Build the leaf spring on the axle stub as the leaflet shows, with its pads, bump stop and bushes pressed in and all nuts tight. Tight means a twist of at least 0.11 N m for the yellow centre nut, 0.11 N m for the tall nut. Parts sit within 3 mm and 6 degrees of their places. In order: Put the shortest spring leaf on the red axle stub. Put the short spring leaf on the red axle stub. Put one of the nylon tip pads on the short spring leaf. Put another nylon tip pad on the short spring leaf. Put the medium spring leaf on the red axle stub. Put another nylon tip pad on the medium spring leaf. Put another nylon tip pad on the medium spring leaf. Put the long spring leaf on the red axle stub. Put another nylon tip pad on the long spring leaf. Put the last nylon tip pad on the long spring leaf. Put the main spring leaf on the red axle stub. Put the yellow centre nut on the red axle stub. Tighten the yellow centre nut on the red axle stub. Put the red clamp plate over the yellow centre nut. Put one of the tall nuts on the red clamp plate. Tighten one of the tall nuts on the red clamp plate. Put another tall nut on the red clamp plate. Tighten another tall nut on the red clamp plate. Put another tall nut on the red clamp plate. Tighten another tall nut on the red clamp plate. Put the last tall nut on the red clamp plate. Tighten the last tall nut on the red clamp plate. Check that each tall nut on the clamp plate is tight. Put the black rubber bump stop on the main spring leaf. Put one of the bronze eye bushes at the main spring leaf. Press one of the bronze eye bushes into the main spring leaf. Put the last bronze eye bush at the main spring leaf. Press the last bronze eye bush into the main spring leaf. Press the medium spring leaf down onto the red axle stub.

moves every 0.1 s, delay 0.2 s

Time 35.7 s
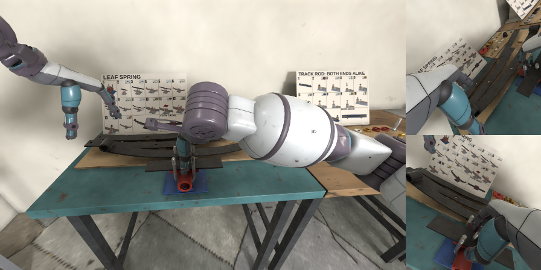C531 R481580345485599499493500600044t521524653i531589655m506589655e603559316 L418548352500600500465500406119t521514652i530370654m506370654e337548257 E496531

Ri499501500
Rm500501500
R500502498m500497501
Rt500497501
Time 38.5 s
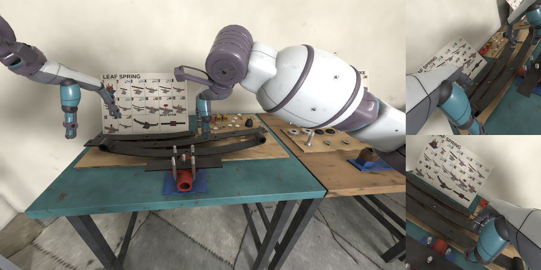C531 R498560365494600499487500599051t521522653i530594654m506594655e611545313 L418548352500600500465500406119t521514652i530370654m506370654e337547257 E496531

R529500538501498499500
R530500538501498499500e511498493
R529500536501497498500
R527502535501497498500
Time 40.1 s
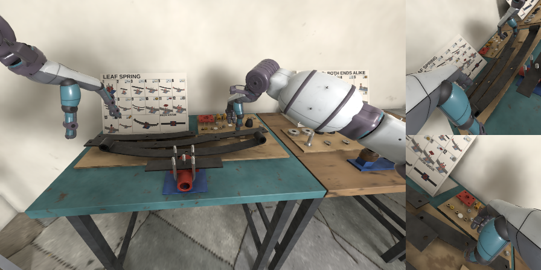C531 R532579407500600500476500597051t521522653i530594654m506594655e620554306 L418548352500600500465500406119t521514652i530370654m506370654e337547257 E496531

hold
hold
R501503501
R502507502
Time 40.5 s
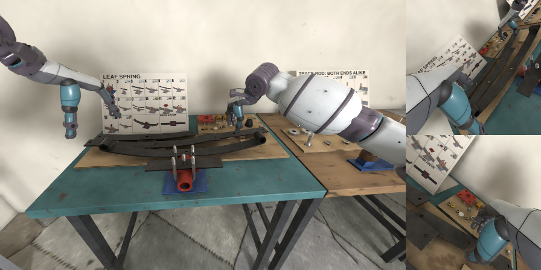C531 R532580407500600500476500597051t521522653i530594654m506594655e620554306 L418548352500600500465500406119t521514652i530370654m506370654e337547257 E496531

R501512502
R501514502e502503498
R500515501
R500515500
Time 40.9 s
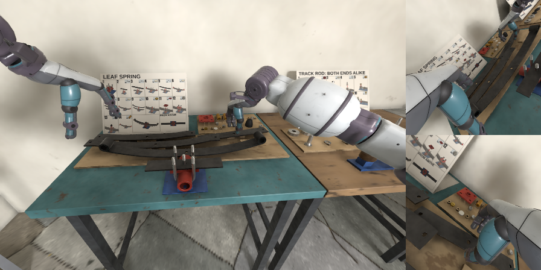C531 R532584408500600500476500597051t521522653i530594654m506594655e620556306 L418548352500600500465500406119t521514652i530370654m506370654e337547257 E496531

R499514499500499500500
R500511499
R501506500
hold
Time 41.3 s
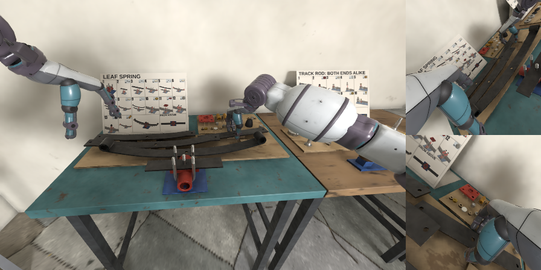C531 R532590408500600500476500597051t521522653i530594654m506594655e621558305 L418548352500600500465500406119t521514652i530370654m506370654e337547257 E496531

R500500500
hold
Rt500502500i500499501m500498500
Rt500505500i500496501m500494500
Rt500505500
Rt500505500i500494500m500494500
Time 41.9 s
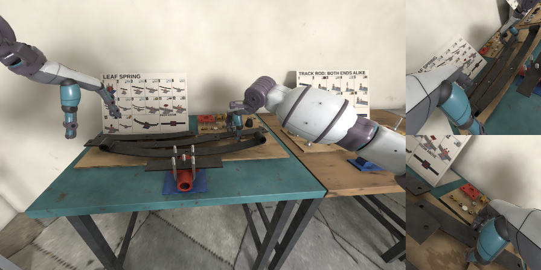C531 R532591408500600500476500597051t521522653i530594654m506594655e621558305 L418548352500600500465500406119t521514652i530370654m506370654e337547257 E496531

Rt500499500i500493500m500498500
Ri500493500m500499500
Rt500506499i500496499m500497499
Rt501519496i500490497m500493498
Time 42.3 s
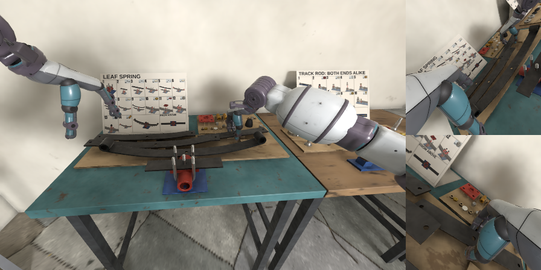C531 R532591408500600500476500597042t521526654i530589655m506589655e621558305 L418548352500600500465500406119t521514652i530370654m506370654e337547257 E496531

Rt502530493i499483495m501490497
Rt503532491i499481494m501489496
Ri499480494m501488496
Rm500488496
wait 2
R500499500500501500500
R499498501
R499498501500502500500
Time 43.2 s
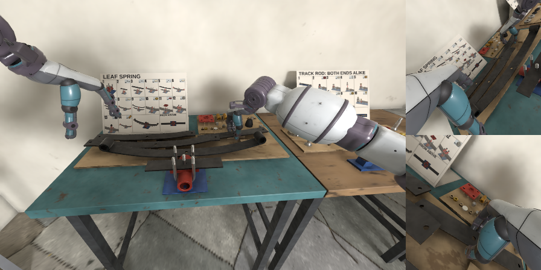C531 R532591408500600500476500597038t521528653i529587654m506587655e621559305 L418548352500600500465500406119t521514652i530370654m506370654e337547257 E496531

R499497501500504500500
R500497500501505500500
R500497500501505500500
R501497500500505500500
